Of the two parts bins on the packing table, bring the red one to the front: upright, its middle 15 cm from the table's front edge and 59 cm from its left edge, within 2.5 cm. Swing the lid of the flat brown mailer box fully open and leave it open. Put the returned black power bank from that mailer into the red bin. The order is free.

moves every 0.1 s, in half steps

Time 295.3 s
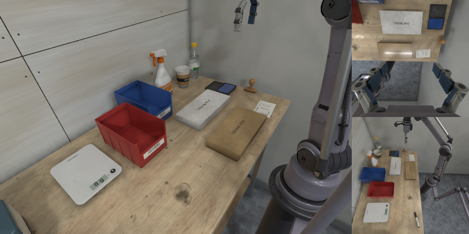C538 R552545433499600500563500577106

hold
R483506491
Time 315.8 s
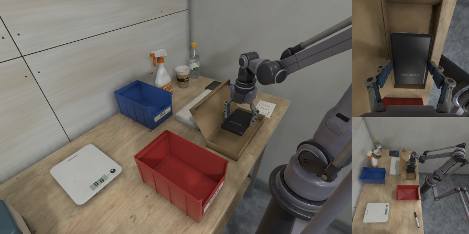C538 R548620396500600500579500438087

R484446475500484500500
R474452460500474500500
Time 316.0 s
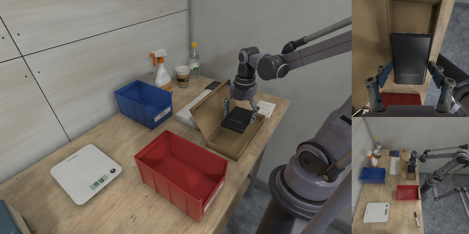C538 R546614393500600500582500443087

R466468451500466500500
R461474449500464500500
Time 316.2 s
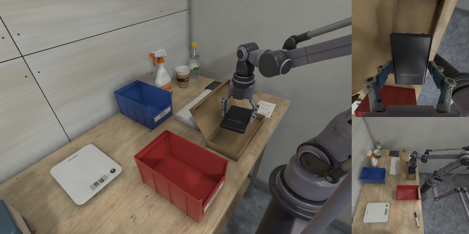C538 R542611388500600501589500454087

R461474447498464500500
R463476447498464500500
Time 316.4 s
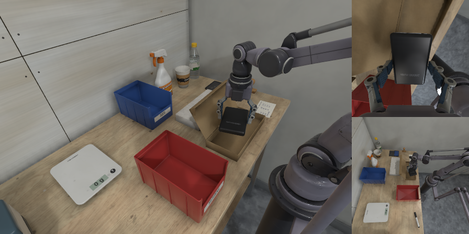C538 R538608382500600500594500467087

R463476447500464500500
R461476449500464500500
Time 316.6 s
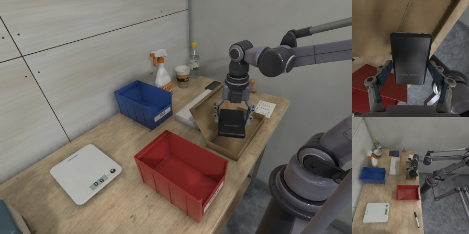C538 R534605376501600501598500480087

R461476449498464502500
R461476447498464502500
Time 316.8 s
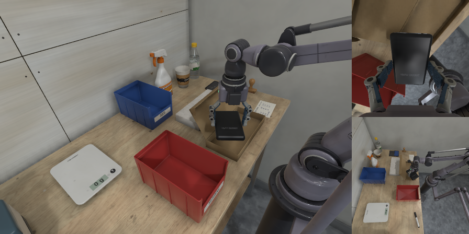C538 R530603370500600501600500494087

R461480447498464500500
R458488451498464500500
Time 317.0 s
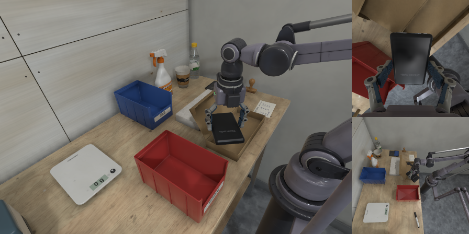C538 R525601364500600501600500508087

R454492454500464500500
R448494458500464500500
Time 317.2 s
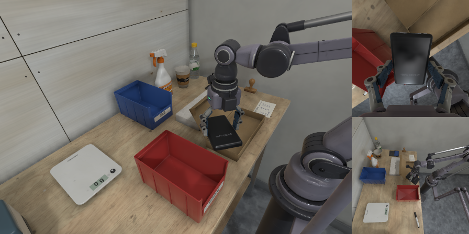C538 R520600359501600501597499522087

R445496463498464502500
R441498465498464502500
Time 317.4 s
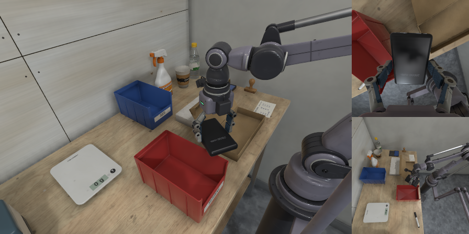C538 R514600355500600501593500536087

R439496465498464500500
R439496465500464500500
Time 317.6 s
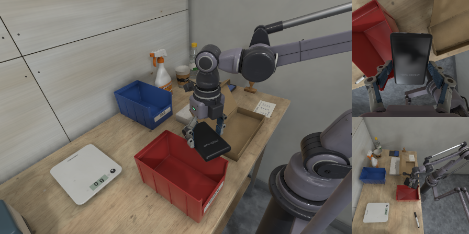C538 R507600351500600500587500549087

R441496465500464500500
R441496465498464500500
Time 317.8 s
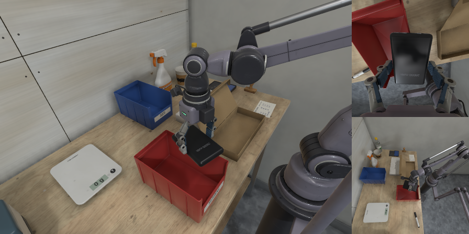C538 R501600347500600501580499560087

R441500467498466500500
R451524472500472502500
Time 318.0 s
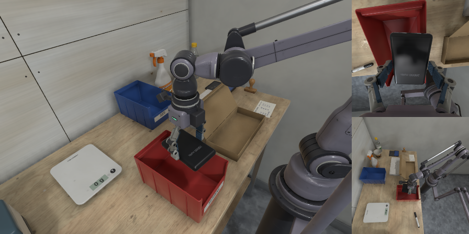C538 R494600343501600500571499571087

R464554481500478502500
R481580490
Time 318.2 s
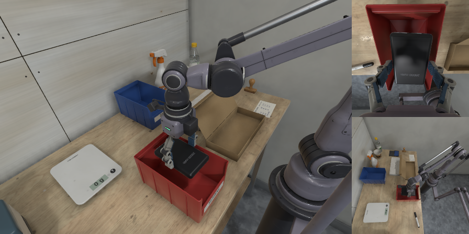C538 R490606340500600501564500577087

R494594497498496500500
R500594500
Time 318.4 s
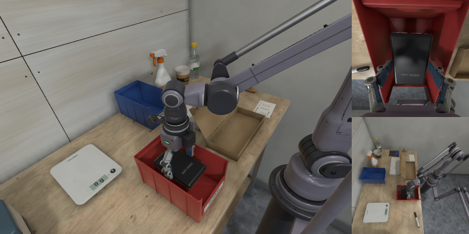C538 R489617340500600500563500578087

R500588502
R500570500
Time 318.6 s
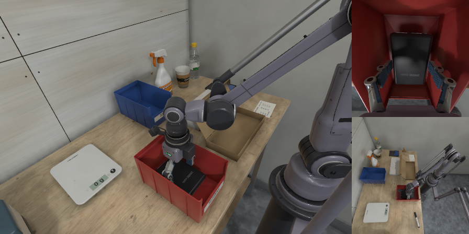C538 R489627340500600500563500578087

R500546500
R502522500
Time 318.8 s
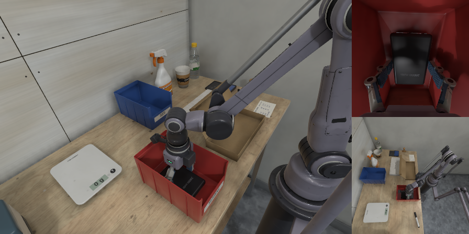C538 R489633340500600500563500578087

hold
hold
R500500500
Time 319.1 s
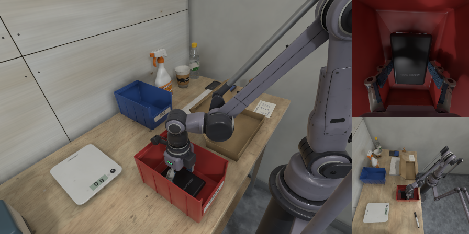C538 R489634340500600500563500578087

hold
R500502500500500500514
R500502500500500500506
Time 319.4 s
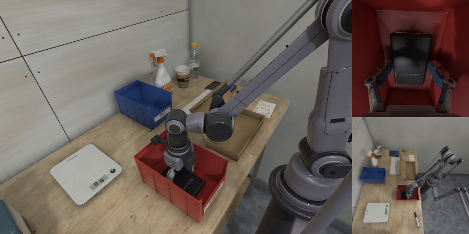C538 R489634340500600500563500578089

hold
hold
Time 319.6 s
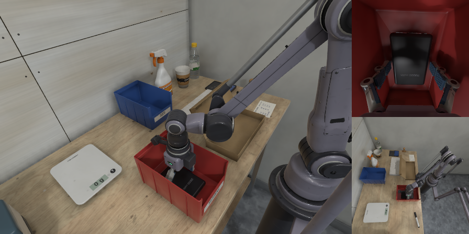C538 R489634340500600500563500578094

R500486500
R500460500
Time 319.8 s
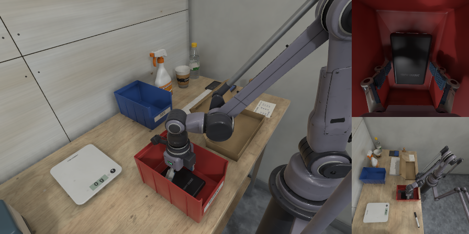C538 R489633340500600500563500578094

R500436500
R500418500
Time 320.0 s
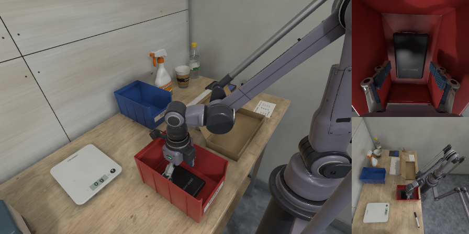C538 R489626340500600500563500578094

R500410500
R502406500
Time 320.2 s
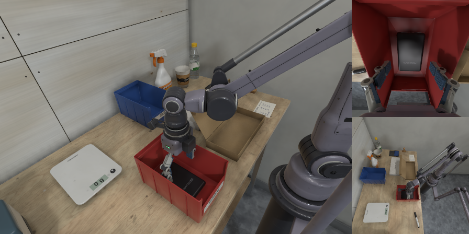C538 R489616340500600500563500578094

R502406500500500500507
R500406500
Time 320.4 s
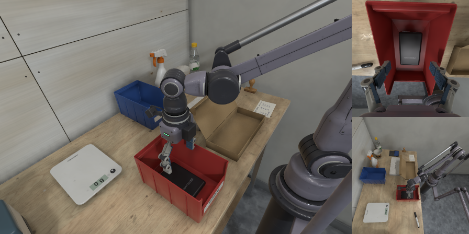C538 R489605340500600500563500578095

R500414500500500500511
R500428500
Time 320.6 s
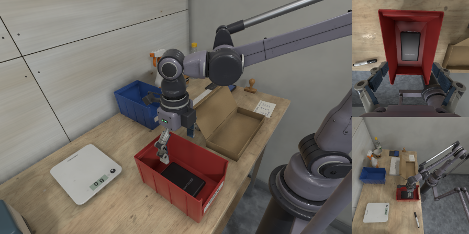C538 R489595340500600500563500578106

R500452500
R500480500
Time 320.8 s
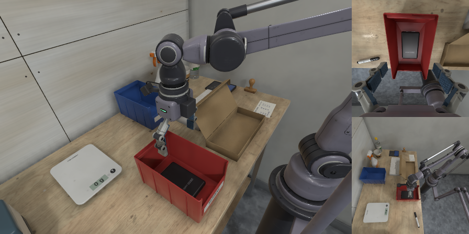C538 R489590340500600500563500578106

hold
hold
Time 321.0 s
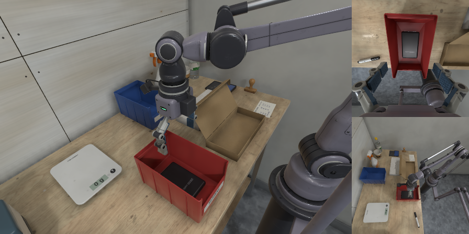C538 R489589340500600500563500578106

hold
hold
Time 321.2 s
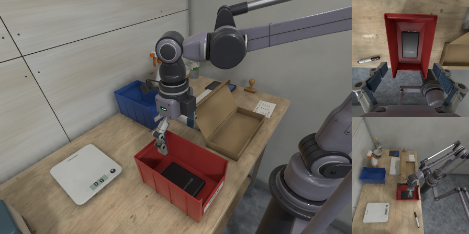C538 R489589340500600500563500578106

hold
hold
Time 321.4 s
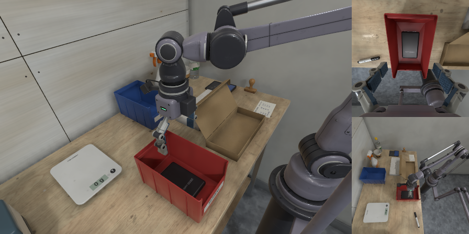C538 R489589340500600500563500578106

hold
hold
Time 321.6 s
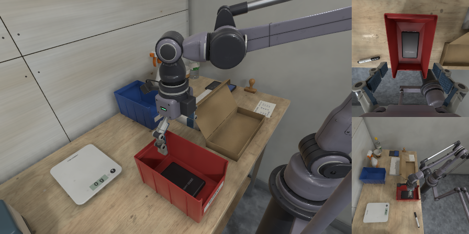C538 R489589340500600500563500578106

hold
hold
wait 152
done
